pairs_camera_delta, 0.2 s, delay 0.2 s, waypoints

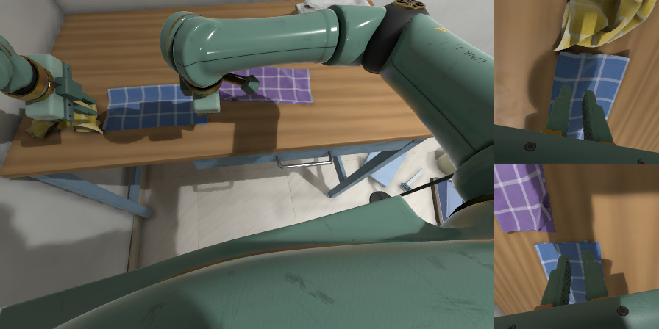R -88 -153 478, -10 1 100, 7 100 0, 16. L -370 -136 470, -3 3 100, -7 -100 3, 16. Base. Head -15 66. Camera 1265, 0 -41 -91

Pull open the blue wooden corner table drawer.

R: rotation rx=+0.6 ry=+0.1 rz=-0.1 | L: position x=+1 y=+0 z=+1 rotation rx=+0.4 ry=-0.1 rz=-0.1 | base forward=+0 left=-2 turn_left=-2.4 | head pan=+0.4 tilt=-0.4
